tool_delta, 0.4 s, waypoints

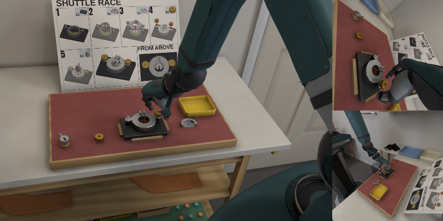R 35 610 771, 19 95 23, -76 0 65, 26, tips 15 18 124, 15 76 126, 6 44 74. Base. Camera 689, 6 62 79, 100 -9 0

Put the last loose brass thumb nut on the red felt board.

R501500500500500500492t500505500i500494500m499500500 B500500500
